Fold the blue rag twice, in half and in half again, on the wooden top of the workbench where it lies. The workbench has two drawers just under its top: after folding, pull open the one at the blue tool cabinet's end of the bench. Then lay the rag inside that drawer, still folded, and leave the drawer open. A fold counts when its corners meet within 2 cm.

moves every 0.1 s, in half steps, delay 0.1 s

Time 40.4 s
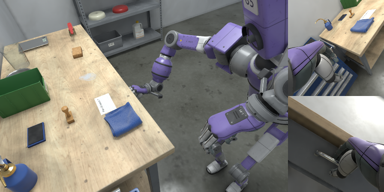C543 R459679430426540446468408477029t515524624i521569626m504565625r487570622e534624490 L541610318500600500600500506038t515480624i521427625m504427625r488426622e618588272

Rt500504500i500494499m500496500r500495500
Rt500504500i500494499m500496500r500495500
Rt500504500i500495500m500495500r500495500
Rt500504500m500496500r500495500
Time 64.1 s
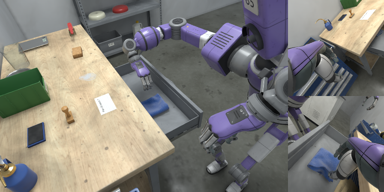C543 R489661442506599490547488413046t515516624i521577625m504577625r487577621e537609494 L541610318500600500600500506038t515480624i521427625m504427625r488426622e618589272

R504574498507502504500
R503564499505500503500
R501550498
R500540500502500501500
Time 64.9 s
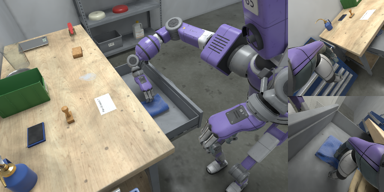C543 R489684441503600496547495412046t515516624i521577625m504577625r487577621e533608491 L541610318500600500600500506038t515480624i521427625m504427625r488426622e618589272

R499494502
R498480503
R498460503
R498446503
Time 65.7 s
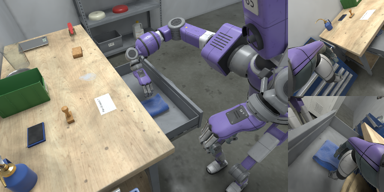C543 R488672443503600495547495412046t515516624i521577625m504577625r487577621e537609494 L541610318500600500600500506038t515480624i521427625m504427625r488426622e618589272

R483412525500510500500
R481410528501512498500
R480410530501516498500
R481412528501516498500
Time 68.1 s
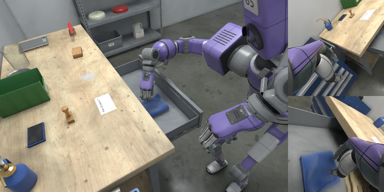C543 R493672427501600500466501406030t515524625i521569625m504569625r487570621e552637498 L541610318500600500600500506038t515480624i521427625m504427625r488426622e618589272

R503556488499506502500
R501542496
R500530500500500500500
R501520503
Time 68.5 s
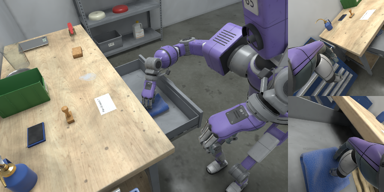C543 R494683425500600500462500407030t515524625i521569625m504569625r487570621e554640498 L541610318500600500600500506038t515480624i521427625m504427625r488426622e618589272

R501512510
R498506521
R498502535
R498500547
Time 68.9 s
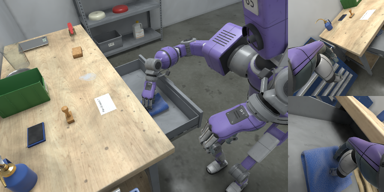C543 R494685427500600500462500407030t515525624i521570625m504569625r487570621e556641498 L541610317500600500600500506038t515480624i521427625m504427625r488426622e618589272

R496502553
R491502557t499499500
R482502563
R475502567
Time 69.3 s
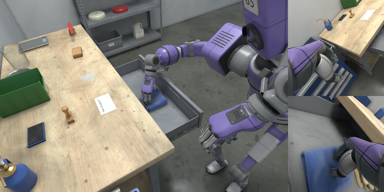C543 R492685439500600500462500407030t515525624i521570625m504569625r487570621e561644499 L541610317500600500600500506038t515480624i521427625m504427625r488426622e618589272

R467500572
R461500573i500499501
R459500573m500501501
R461502573
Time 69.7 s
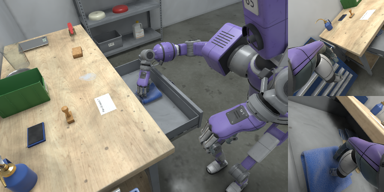C543 R486685451500600500462500407030t515525624i521569626m504569625r487570621e561644499 L541610317500600500600500506038t515480624i521427625m504427625r488426622e618589272

R463502571
R463500571i500500499
R463502571
R461502570m500500499
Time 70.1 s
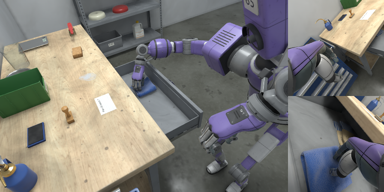C543 R477685469500600500463500407030t515525624i521569626m504570626r487570621e556640499 L541610317500600500600500506038t515480624i521427625m504427625r488426622e618589272

R461502570
R461502570
R464502565i499500500
R468500560t500499500
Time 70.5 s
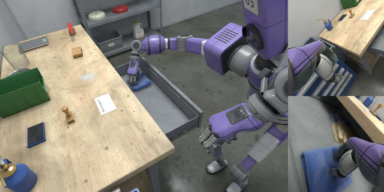C543 R469685483500600500463500407030t515524624i521569625m504569625r487570621e548634498 L541610318500600500600500506038t515480624i521427625m504427625r488426622e618589272

R472500553m500500501
R477500542
R486502524
R493502510i501500500
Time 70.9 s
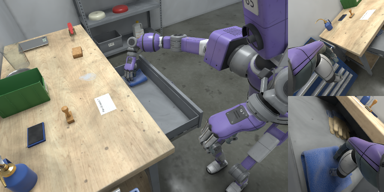C543 R464684493500600500463500407030t515524624i520569625m504569626r487570621e538630493 L541610318500600500600500506038t515480624i521427625m504427625r488426622e618589272

hold
hold
hold
R498502503
R494502508
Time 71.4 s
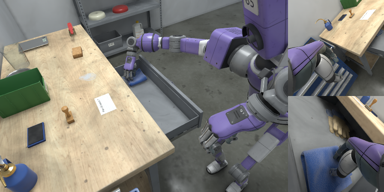C543 R464685494500600500462500407030t515524624i521569625m504569626r487570621e537630491 L541610318500600500600500506038t515480624i521427625m504427625r488426622e618589272

R492502512i500499500
R493500514
R492502516m499501499
R492502516
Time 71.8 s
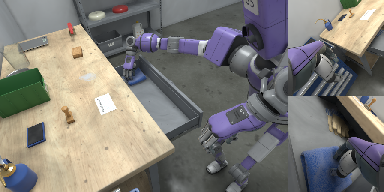C543 R463685496500600500462500407030t515524624i521569625m504569626r487570621e533630489 L541610317500600500600500506038t515480624i521427625m504427625r488426622e618589272

R491500513
R494498508
R497490505m500500501
R499478502i500500501m501500501
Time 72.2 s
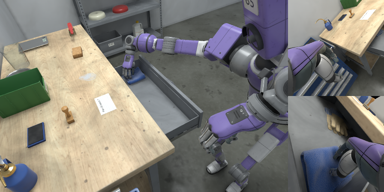C543 R461684499500600500462500407030t515524624i521569625m503570624r487570621e526628483 L541610317500600500600500506038t515480624i521427625m504427625r488426622e618589272

R500462500
R502446497i500501500
R508432488t500501500i500500499
R513424477
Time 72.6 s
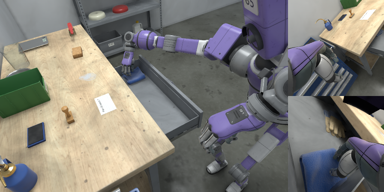C543 R461677499500600501462501407031t515524624i521569626m504570625r487570621e529626486 L541610318500600500600500506038t515480624i521427625m504427625r488426622e618589272

R515434474
R514444476e539432535
R511454476e528400523 Le500500500
R512452472t500496500i500504500m500503500r500504500e521392512
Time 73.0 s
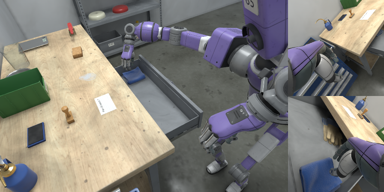C543 R464663494500600501463501407030t515525624i521569625m504570625r487570621e538617495 L541610318500600500600500506038t515480624i521427625m504427625r488426622e618589272

R519442460497498501500t500490500i500509500m500509500r500509500e528396504
R528434447497496501500t500486500i500514500m500514500r500514500e536410504
R537430433500494500500t500489500e543420504
R541434427500494500500
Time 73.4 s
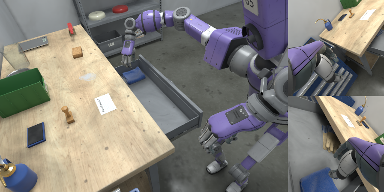C543 R468651485500600501464501407048t515516624i521578625m504579626r487579622e544595497 L541610318500600500600500506038t515480624i521427625m504427625r488426622e618589272

R541436424497494501500
R540436426497494501500
R532446437500494500500
R524460453500494500500
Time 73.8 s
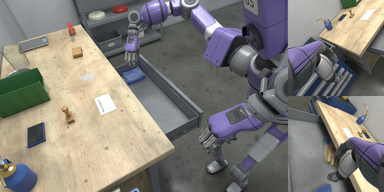C543 R476638469500600501468501405059t515510624i521584625m504584625r487584621e553582496 L541610318500600500600500506038t515480624i521427625m504427625r488426622e618589272

R511480476
hold
R500500500
hold
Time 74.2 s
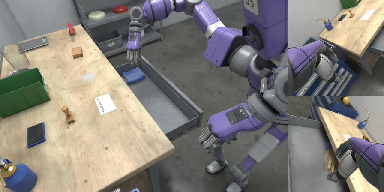C543 R479633463500600501471501404059t515510624i521584625m504584625r487585621e555578495 L541610318500600500600500506038t515480624i521427625m504427625r488426622e618589272

hold
hold
hold
hold
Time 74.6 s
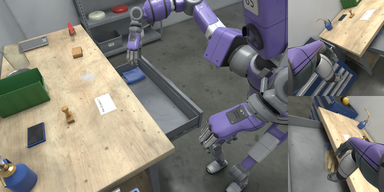C543 R479633463500600501471501404059t515510624i521584625m504584625r487585621e555578495 L541610317500600500600500506038t515480624i521427625m504427625r488426622e618589272

hold
hold
hold
hold
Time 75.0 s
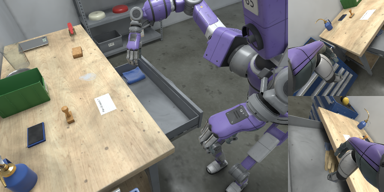C543 R479633463500600501471501404059t515510624i521584625m504584625r487585621e555578495 L541610318500600500600500506038t515480624i521427625m504427625r488426622e618589272

done
